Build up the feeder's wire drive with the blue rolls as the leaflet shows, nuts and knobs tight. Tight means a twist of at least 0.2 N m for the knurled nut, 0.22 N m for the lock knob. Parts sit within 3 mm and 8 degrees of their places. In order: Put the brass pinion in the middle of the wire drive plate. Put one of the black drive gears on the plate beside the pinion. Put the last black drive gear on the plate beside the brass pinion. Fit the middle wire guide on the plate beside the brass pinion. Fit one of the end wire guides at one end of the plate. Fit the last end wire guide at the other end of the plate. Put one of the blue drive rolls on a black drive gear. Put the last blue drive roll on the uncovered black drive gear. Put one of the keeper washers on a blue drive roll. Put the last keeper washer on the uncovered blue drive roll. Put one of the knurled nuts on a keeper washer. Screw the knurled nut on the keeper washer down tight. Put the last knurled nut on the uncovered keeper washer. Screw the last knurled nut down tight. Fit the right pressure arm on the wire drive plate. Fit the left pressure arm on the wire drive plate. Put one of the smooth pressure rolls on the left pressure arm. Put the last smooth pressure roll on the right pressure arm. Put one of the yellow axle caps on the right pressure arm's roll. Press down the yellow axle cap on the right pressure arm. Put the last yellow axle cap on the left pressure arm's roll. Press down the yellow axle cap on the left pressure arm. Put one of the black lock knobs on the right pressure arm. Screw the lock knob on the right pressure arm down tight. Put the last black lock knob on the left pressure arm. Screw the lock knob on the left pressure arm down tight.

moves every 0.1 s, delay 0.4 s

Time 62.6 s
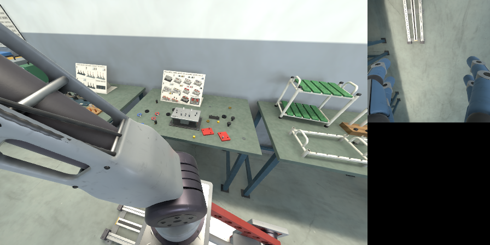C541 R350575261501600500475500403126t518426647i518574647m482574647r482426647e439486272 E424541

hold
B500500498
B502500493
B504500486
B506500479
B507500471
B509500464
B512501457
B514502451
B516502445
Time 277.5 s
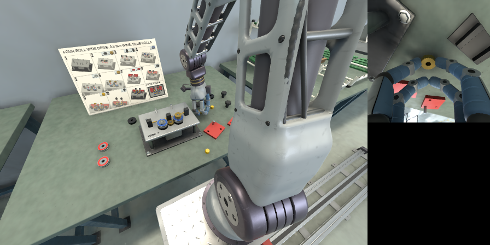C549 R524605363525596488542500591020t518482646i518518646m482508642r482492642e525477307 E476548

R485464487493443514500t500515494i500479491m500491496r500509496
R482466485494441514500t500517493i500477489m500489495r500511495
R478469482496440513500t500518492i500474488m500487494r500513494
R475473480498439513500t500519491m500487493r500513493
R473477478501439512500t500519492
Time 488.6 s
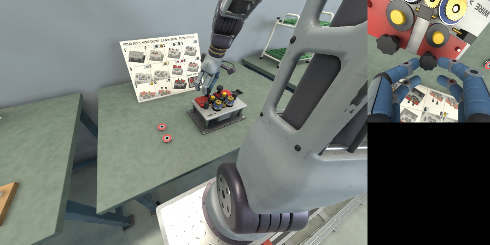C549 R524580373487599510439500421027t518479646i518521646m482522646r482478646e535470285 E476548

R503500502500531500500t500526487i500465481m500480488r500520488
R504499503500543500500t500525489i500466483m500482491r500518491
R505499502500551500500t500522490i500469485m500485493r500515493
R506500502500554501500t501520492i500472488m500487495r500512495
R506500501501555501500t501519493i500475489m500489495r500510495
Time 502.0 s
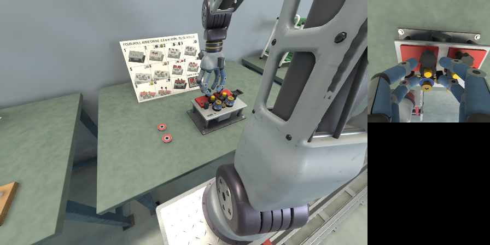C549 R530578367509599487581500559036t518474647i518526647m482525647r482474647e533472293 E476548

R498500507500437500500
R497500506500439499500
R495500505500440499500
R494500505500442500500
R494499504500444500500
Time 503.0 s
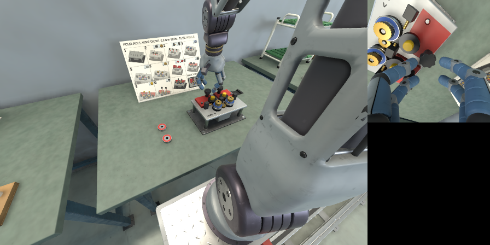C549 R529578374506599515407500537036t518474647i518526647m482525647r482474647e534470283 E476548

R495505497500454500500
R497506497500464500500
R499504498500479500500
R499501499
hold
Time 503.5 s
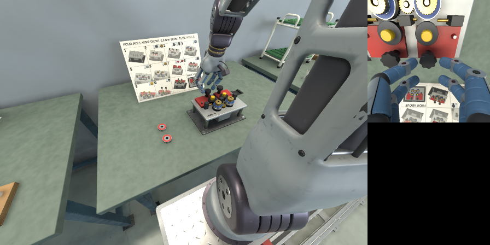C549 R525579374491599514415500447036t518474647i518526647m482525647r482474647e535470283 E476548

hold
Rt500504500i500497500m500497500r500503500
Rt500506500i500495500m500495500r500505500
Rt500506500
Rt500505500i500495500m500495500r500505500
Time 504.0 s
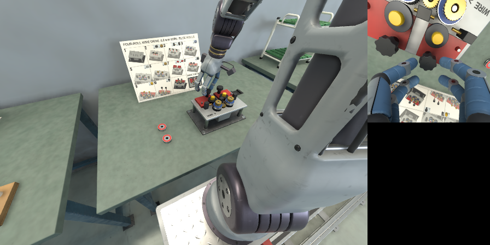C549 R524580373487599510437500422036t518474647i518526646m482525647r482474647e535470285 E476548

R500500500500501500500t500502499i500499500m500499500r500501500
R500500500500503500500t500509497i500490497m500490497r500510497
R501500501500509500500t501517493i500479491m500479491r500521491
R501500501500518500500t501522490i500472487m500473487r500527487
R503500502500531500500t500520491i500474488m500483491r500517491
R504500502500543500500t500519492i500476490m500490496r500510496
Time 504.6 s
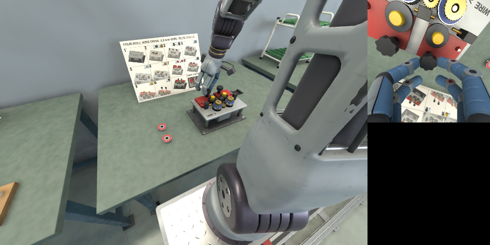C549 R524580373487599510437500423026t518479647i518521647m482520647r482480647e535470285 E476548

R505500502500551500500t500517494i500478492m500493498r500507498
R506500502500553501500t500515495i500481493m500495499r500505499
R506500500500554501500t500514495i500482494m500496499r500504499
R506500499500555500500t500513496i500486495m500499500r500501500
R506500498500555500500t500511496i500488496m500501500r500499500
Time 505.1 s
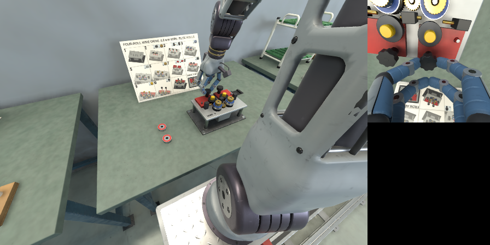C549 R525581374492599515412500453022t518481646i518519646m482505641r482494641e535470284 E476548

R506500497500556501500t501509497i500490497m500503501r500497501
R505501496500557501500t501508498i500493498m500505502r500495502
R504501495500559500500t500507498i500493498m500505502r500495502
R503500494500559500500
R502501493500560501500
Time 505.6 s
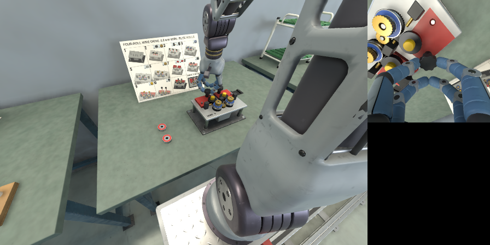C549 R529581374508599515409500543023t518480647i518519646m482507643r482493643e534470284 E476548

R501501493500560501500
R500501493500560501500t501508497i500492497m500499499r500501499
R499501494500554500500t501509497i500491497m500498499r500502499
R498501495500544500500i500490497
R498500497500530500500t500511496i500488496m500496498r500504498
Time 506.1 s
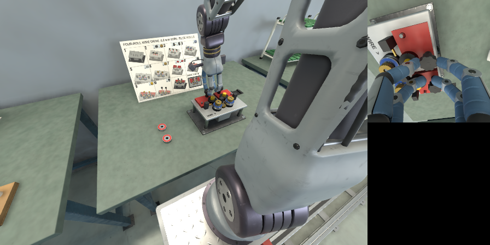C549 R531581371516599502487500599024t518480647i518520646m482512645r482488645e533471289 E476548

R499500499500515500500i500487495m500495498r500505498
Ri500487496
Rm500498500r500502500
hold
Rt500514495i500483494m500496498r500504498
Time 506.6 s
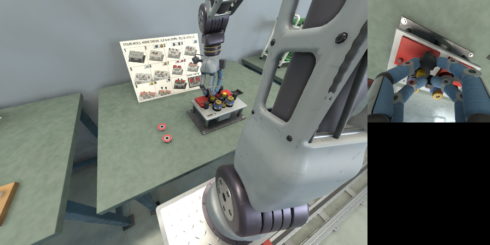C549 R531581368513599490564500577023t518480647i518520646m482510643r482490643e533472293 E476548

R500500500500503500500t500524489i500469485m500483490r500517490
R500500499500506500500t500534481i500456472m500470479r500530479
R500500499500511500500t501535480i500455471m500470479r500530479
R499500499500514500500t501535480i500455470
R499500499500516500500
R499500499500516500500t500535481
R499500499500517500500
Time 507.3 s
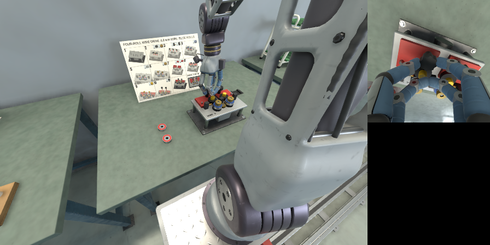C549 R530581368512599488570500572021t518481646i518519646m482505641r482495641e533472293 E476548

R499500499500518500500
R499500499500518500500
R499500499500517501500
R499500499500517501500
R499500499500517500500
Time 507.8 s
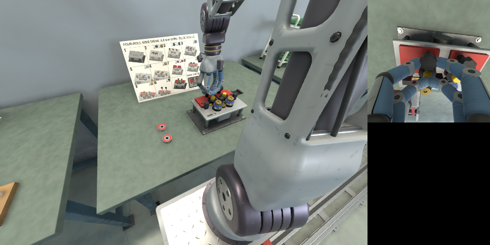C549 R530581367509599486586500551021t518482646i518519646m482505641r482495641e533472294 E476548

R499500499500516500500
R499500499500514500500
R500500499500511500500
R500500499500508500500
hold
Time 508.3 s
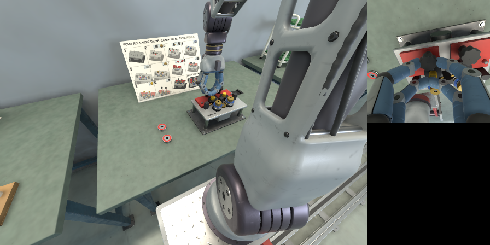C549 R529581366504599484597500525021t518481646i518518646m482505641r482495641e534472295 E476548

hold
R500500500500504500500
R500500500500506500500
R500500500500510500500
R499500499500512500500
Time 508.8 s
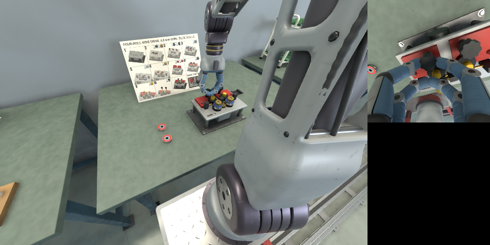C549 R528581366501599484600501510021t517481646i518518646m482505641r482495641e534472295 E476548

R499500499500514500500
R499500499500514500500
R499500500500512500500
R499500499499508500500
R500500499499505500500
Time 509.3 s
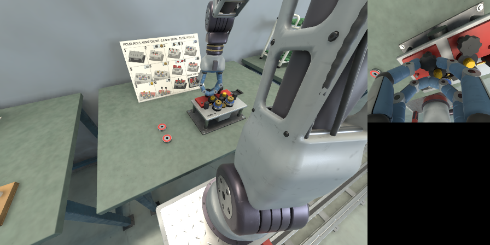C549 R527581366499599484600501499021t517481646i518518646m482505641r482495641e534472295 E476548

hold
hold
R500500499500502500500
R500500500500503500500
R500500500500506500500
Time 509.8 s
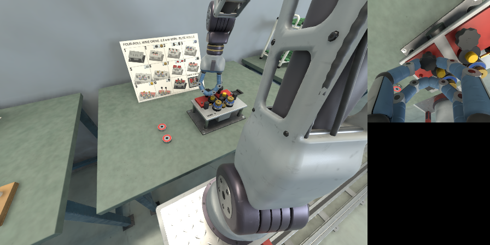C549 R527581366497599483599501484021t517481646i518518646m482505641r482495641e534472295 E476548

R500500499500507499500
R500500499500508500500
R499500499500507500500i499455471
Ri499455471
R500500498500503500500i499455471
Ri499455471
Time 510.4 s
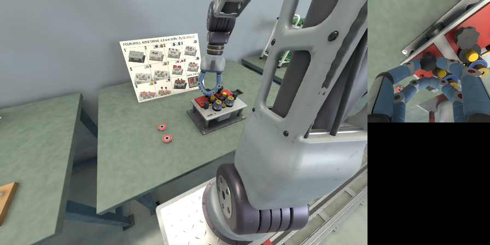C549 R527581367496599484598500479021t517481647i518518646m482505641r482495641e534472295 E476548

Ri498455471
Ri498455471
Rt501519492i499474489m500484491r500516491
Rt499500500i500499500m500499500r500501500
Rt500499500i500500501m500501500r500499500
